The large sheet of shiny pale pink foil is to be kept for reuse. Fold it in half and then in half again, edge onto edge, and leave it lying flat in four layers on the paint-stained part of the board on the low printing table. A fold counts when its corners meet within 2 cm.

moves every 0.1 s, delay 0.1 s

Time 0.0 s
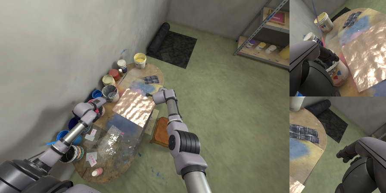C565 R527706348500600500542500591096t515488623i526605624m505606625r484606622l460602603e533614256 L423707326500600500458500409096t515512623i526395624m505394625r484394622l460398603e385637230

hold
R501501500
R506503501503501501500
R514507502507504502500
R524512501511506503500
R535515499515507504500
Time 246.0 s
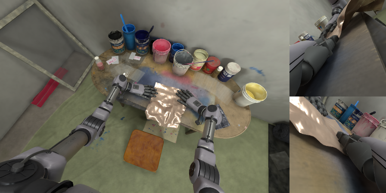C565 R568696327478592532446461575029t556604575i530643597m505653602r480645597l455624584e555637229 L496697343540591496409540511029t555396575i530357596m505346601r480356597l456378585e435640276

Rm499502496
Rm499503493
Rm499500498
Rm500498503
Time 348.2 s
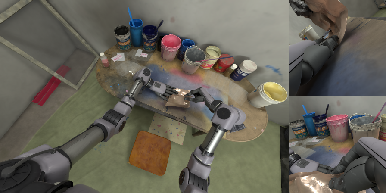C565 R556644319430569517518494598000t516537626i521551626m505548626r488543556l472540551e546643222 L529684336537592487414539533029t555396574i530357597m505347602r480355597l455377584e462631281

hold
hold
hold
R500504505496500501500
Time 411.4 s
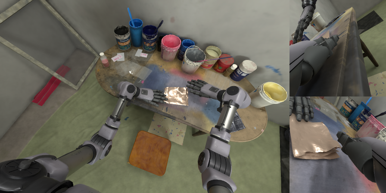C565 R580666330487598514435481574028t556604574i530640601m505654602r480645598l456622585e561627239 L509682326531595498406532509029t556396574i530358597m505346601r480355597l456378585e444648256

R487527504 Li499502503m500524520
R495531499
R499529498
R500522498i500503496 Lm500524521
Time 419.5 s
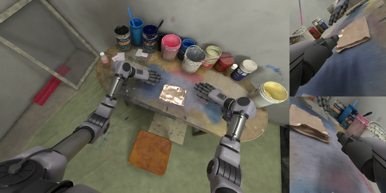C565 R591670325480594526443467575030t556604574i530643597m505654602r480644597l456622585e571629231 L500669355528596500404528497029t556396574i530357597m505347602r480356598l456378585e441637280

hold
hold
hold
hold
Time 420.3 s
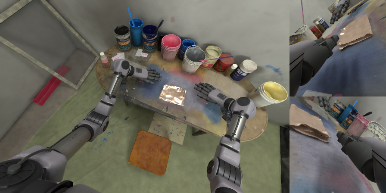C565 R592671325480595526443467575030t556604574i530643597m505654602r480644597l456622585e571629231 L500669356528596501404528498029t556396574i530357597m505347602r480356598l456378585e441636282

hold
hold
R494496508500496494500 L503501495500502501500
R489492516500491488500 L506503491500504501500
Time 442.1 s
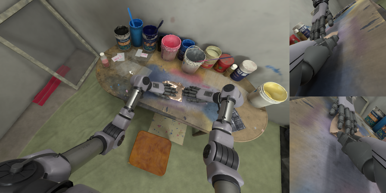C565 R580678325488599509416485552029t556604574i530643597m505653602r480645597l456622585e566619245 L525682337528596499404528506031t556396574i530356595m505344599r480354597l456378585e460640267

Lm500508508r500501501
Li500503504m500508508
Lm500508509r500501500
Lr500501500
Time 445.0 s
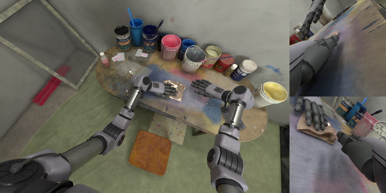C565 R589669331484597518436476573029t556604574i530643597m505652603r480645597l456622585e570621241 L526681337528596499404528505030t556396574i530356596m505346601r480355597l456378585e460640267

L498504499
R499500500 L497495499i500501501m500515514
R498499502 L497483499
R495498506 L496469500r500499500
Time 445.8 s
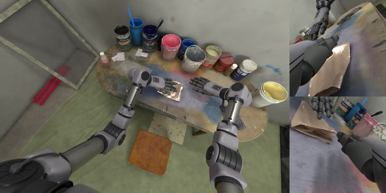C565 R587668336487597521434476571029t556604574i530643597m505653602r480645597l456622585e567619244 L522667339525597500403525503023t556396574i530358597m505358614r480357600l456378585e460640268

R476499528511493488500 L455500522499496499500m500492492
R476499529512493488500 L455500523500496499500r500498497
R479498529511494488500 L459499522500496499500r500499499
R483498524509495490500 L466500518500497499500r500501500
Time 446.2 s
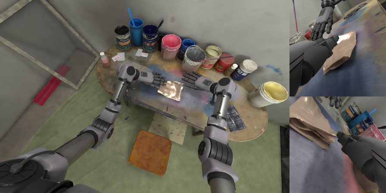C565 R578668347500594535424477560029t556604574i530643597m505653602r480645597l456622585e560618249 L504666348526596501404526498029t556396574i530356597m505347603r480354597l456378585e444640275

R487499517507496493500 L474500514500498499500
R494500509504498496500 L486500507r500501501
R499500503
hold
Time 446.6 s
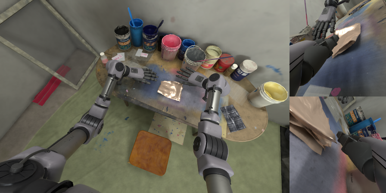C565 R573667356508589545418480554029t556604574i530643597m505653602r480645597l456622585e556614253 L493665354528596501404528495030t556396574i530357597m505347602r480355597l456378585e434638279

hold
hold
hold
L500500501
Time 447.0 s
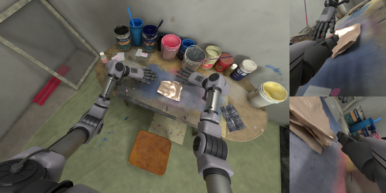C565 R573667356508589545418480554029t556604574i530643597m505653602r480645597l456622585e556615253 L493665354528596501404528495030t556396574i530357597m505347602r480355597l456378585e433638279

L500500502
R500500500
hold
hold
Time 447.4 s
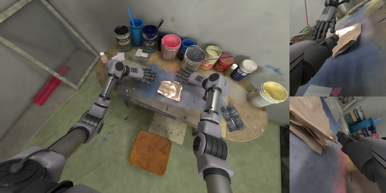C565 R573667356508589545418480554029t556604574i530643597m505653602r480645597l456622585e556615253 L493665354528596501404528495030t556396574i530357597m505347602r480355597l456378585e434638279

R501501498500500501500
R507501491496501504500
R515501482492503507500
R523500476490505510500
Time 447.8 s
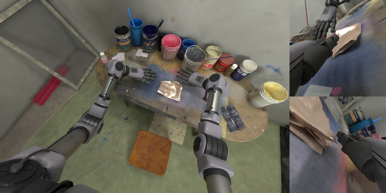C565 R574667354506590543419479554029t556604574i530643597m505653602r480645597l456622585e557615252 L493665354527596501404527495030t556396574i530357597m505347602r480355597l456378585e434638279

R525502473489506512500
R526502471488506513500
R524502472488505512500
R521501476490504510500
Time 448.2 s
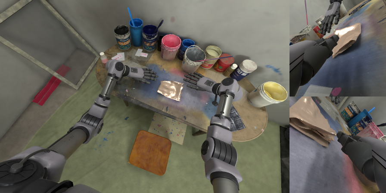C565 R583668343494596529427476564029t556604574i530643597m505653602r480645597l456622585e564616248 L493665354528596501404528495030t556396574i530357597m505347602r480355597l456378585e434638279

R515501483492503508500
R508501491495502505500
R502500497
hold
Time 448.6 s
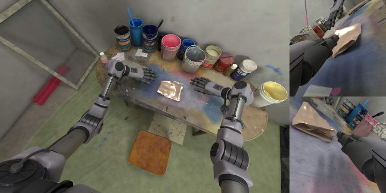C565 R589668335483597518433476570029t556604574i530643597m505653602r480645597l456622585e571614246 L493665354528596501404528495030t556396574i530357597m505347602r480355597l456378585e433638279

hold
hold
hold
R501500500
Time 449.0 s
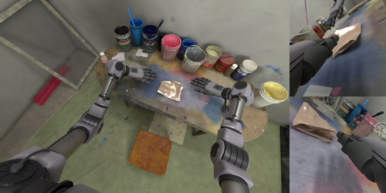C565 R589668334483597518433476570029t556604574i530643597m505653602r480645597l456622585e571615246 L493665354527596501404527495030t556396574i530357597m505347602r480355597l456378585e434638279

R501500500
R501500500
hold
hold
R490496492500497500500 L509500492500502500500
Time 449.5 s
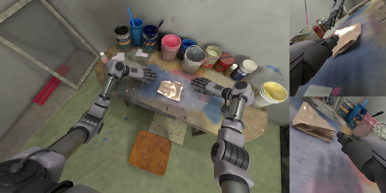C565 R590668334483597518433476570029t556604574i530643597m505653602r480645597l456622585e571614246 L493665354527596501404527495030t556396574i530357597m505347602r480355597l456378585e434638279

R479491482500494500500 L519499483500503501500
R470491475500493500500 L523500478500504501500
R465493474500493500500 L523500477500505501500
R460498480500495500500 L519501481500505502500
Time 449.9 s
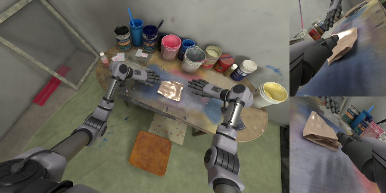C565 R582665328482597517429476566029t556604574i530643597m505653602r480645597l456622585e566624239 L499665349527596501404527498030t556396574i530357597m505347602r480355597l456378585e439640276

R457502486499496501500 L516502485
R458509490499497501500 L514507488500502501500
R463515491 L512513488500502501500
R475521494500499500500 L509519491
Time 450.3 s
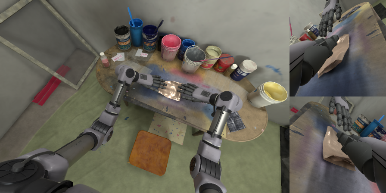C565 R565666321481597515425476561029t556604574i530643597m505653602r480645597l456622585e554634233 L506667342525597500403525503030t556396574i530357597m505347602r480355597l456378585e446642271

R489524498 L505523496
R497523501 L503522500
R500519502 L502519501
R500517501 L500517500
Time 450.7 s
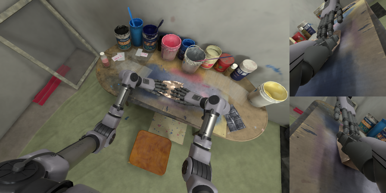C565 R559676320481597515424476561029t556604574i530643597m505653602r480645597l456622585e549637231 L509675339524597499403524504030t556396574i530357597m505347602r480355597l456378585e449643269

R501517499 L498517500
R505514497 L494514501
R511510495r500499501 L489510503
R516507493m500496505r500498503 L484507505i500502503m500504505r500502502
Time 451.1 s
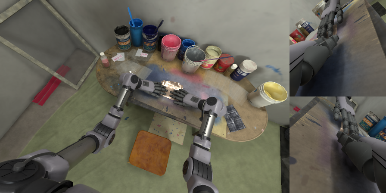C565 R559681320480597516424474560032t556604574i531645595m505656598r480646595l456622585e550637231 L509681340526597499403526504032t556396574i531355595m505343598r480354596l456378585e448643268

R518505491i500497504m500495507 L481505506i500504504m500506506r500503504
R518505490i499496505m500494508r500496505 L479505505i499505506m500507508r501504505
R517505490i499495506m500492509r501496506 L478504505m500508509r501505505
R518504490i499494507r501495506 L479504504i499506507m500508510r501505506
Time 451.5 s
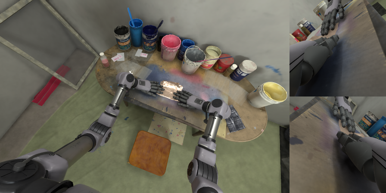C565 R565682318480596517424474560033t556604574i531646593m505658596r480647594l456622585e554637229 L503682342527596500404527505033t556396574i531354593m505343597r480353594l456378585e442643270

R518502490i499494507m500491510r501495506 L480502504i499507508m500509510r501505506
R517498490i499494507m500491511 L482498503m500509510
R514494491i499494507m500491510r501495505 L485493502i499506507m500509510r500504503
R512490493m500491509 L487490502m500508509
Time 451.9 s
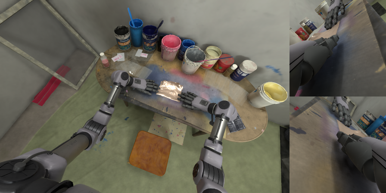C565 R572681316480596517424474560030t556604574i530644596m505655600r480644599l456622585e559636227 L496681345526596500404526505030t556396574i530357597m505346601r480356599l456378585e436642272

R510486495r500501499 L489486503i500501501m500506506r500499499
R508481497i500502498m500496504r500503497 L492481503i500497497m500503503r500497498
R506478500i500504496m500504497r500503497 L495478504i500496496m500496496r500497498
R509477507499501500500i500504496m500506494r500502498 L499477508500499500500i500497496m500493493r500498498
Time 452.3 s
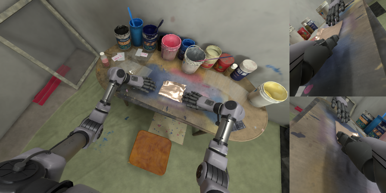C565 R576675313481597516424475561024t556604574i530639601m505646609r480643600l456622585e563636227 L491675346525597499403525504024t556396574i530360601m505354609r480357599l456378585e433641274

R513478516500503500500i500502497m500506494 L502479512499498500500r500499499
R516486525500505500500 L506486516499497499500i500499499
R517494530500506500500 L508493518500496499500
R515498528500505500500 L508498516500496499500
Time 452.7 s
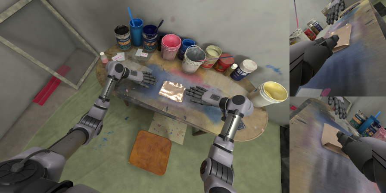C565 R581667319482597516427476564029t556604574i530643597m505653602r480645597l456622585e566631232 L492667350525597499403525502029t556396574i530357597m505347603r480355598l456378585e433639278

R512499521500504500500 L507499513
R506500511
L501500501
hold
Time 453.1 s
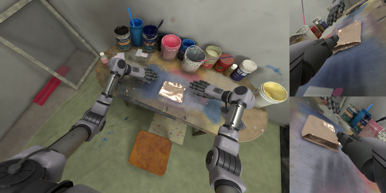C565 R586667328482597517431476568029t556604574i530643597m505654602r480645598l456622585e569623240 L495666356526597500403526498029t556396574i530357597m505347603r480355598l456378585e437636281

R499501499 L499500499500499500500
hold
R501500501
hold
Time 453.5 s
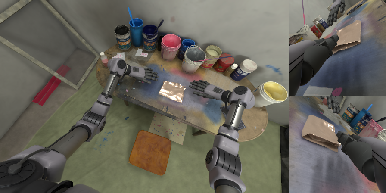C565 R586667328482597517431476568029t556604574i530643597m505654602r480645598l456622585e569623240 L495666356526597500403526497029t556396574i530357597m505347603r480355598l456378585e437637281

R499500500 L502500500
R491500500500499500500 L512501497500501500500
R482501501500497500500 L523502495500502500500
R477503503500496500500 L531503493500503500500
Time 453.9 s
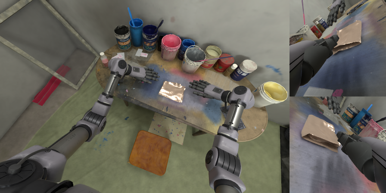C565 R585667329482597517430475567029t556604574i530643597m505654602r480645598l456622585e568623240 L497666355526597500403526498029t556396574i530357597m505347603r480355598l456378585e438637281

R475504504500495500500 L534505493501503500500
R475509505500495500500 L533510492501503501500
R476514505500496500500 L529515493500502501500
R480516504 L524515494500502501500
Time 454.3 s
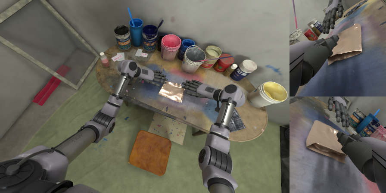C565 R575669330481597516426475563029t556604574i530643597m505654602r480645598l456622585e562625241 L510669352525597500403525502029t556396574i530357597m505347603r480355598l456378585e450636280

R484515504500499500500 L519514495500502501500
R491516503500499500500 L511514497
R497516501 L504516499
R500517500 L500518500
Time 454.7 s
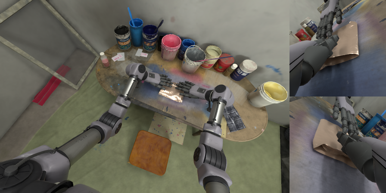C565 R568676332481597515424476561029t556604574i530643597m505654602r480645598l456622585e558625243 L518675350524597499403524504029t556396574i530357597m505347603r480355598l456378585e457634279

R501517499 L498517501
R506513498 L494514502
R511511496 L489511504
R516508494i500498503m500496504r500498502 L485508505i500502502r500501501
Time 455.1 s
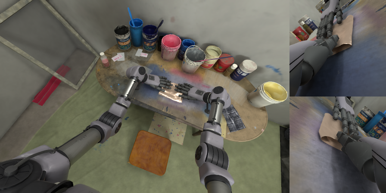C565 R568682332480597516424474560032t556604574i531645595m505657598r480646596l456622585e560623244 L518681351526597499403526505032t556396574i531355595m505343598r480354596l456378585e456634280

R519506492m500494506 L482506505i499504504m500506507
R520505491i499495506m500493508r501496505 L481505504i499505506m500507508r500502502
R519505490i499494507m500492509r501496505 L481505503i499506506m500508509r500503503
R519504490i499494508m500491510 L480504504i499506507m500509510r500502502
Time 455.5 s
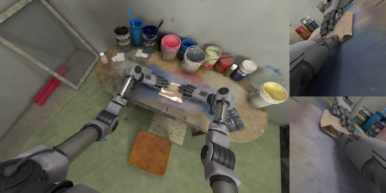C565 R575682330479596517424473560033t556604574i531647593m505658596r480647595l456622585e564620244 L513682353527596499404527505033t556396574i531354593m505342597r480353595l456378585e452634281

R517503490i499494508m500490511 L480503504i499506507m500509511r500503503
R515498491i499493508m500490511r500496504 L481499503i499506507m500510511
R514493492i499495506m500490511 L484493502i499506507m500510511
R512490492m500492510 L487490501m500509510
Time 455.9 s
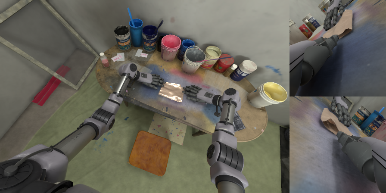C565 R582681328479596517424473560030t556604574i530644597m505654600r480644598l456622585e569618244 L506681356526596499404526505030t556396574i530357596m505345600r480356598l456378585e448634283

R511487493i500498501r500502498 L489487502i500499500m500507508r500499499
R508482496i500502497m500497504 L492481502i500497497m500504504
R506477500m500502498 L494476503i500497496m500496496
R508478507500503500500i500504496m500504496r500501499 L493477505500498500500m500494494
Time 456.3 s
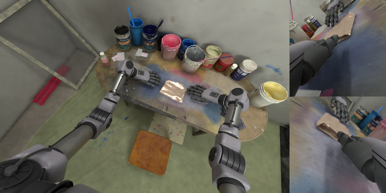C565 R586675326481597515424475561024t556604574i530639601m505647610r480644599l456622585e571619242 L501675357525597499403525504025t556396574i530359600m505354610r480356598l456378585e445634284

R511482513500507500500m500505495 L491479507500496499500m500493493
R512490517500509500500m500504495 L490487507500496499500i500499499m500496496
R511498518500509500500m500503496 L491494507500496499500
R507501512500506500500m500500499 L494498504
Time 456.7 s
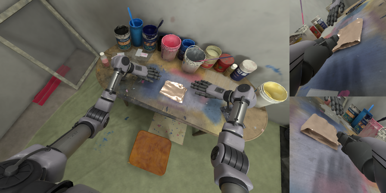C565 R590668330482597517430475567029t556604574i530643597m505652604r480645598l456622585e572616244 L498667359525597500403525500029t556396574i530357597m505347603r480356598l456378585e441633285

Rm500499500
R500500500500501499500m500503496
R500500500
hold
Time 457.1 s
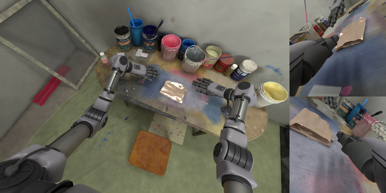C565 R592668333483597518433476571027t556604574i530643597m505648608r480645598l456622585e573613246 L496666360526597501403526498030t556396574i530357597m505346602r480356598l456378585e439633285

L500500501
hold
hold
hold
